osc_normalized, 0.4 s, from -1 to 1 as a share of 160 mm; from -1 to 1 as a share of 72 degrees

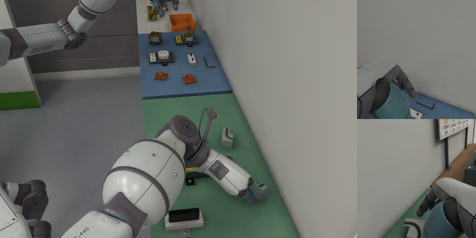R 779 -465 40, 66 5 -75, 10 -99 2, 37, tips 22 18 153, 22 97 154, 9 54 93. L 810 241 269, 24 -42 -87, -90 -44 -3, 34, tips 21 -21 153, 21 -95 154, 8 -55 93. Camera 392 -910 718, 29 72 -63, 93 -37 0

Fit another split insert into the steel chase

[0.002, -0.002, -0.010, 0.000, 0.001, 0.006, 0.41, 0.000, 0.011, 0.000, 0.000, -0.007, 0.000, 0.000, 0.000, 0.000, 0.000, 0.000, 0.000, 0.000, 0.000, 0.000, 0.43, 0.000, 0.000, 0.000, 0.000, 0.000, 0.000, 0.000, 0.000, 0.000]
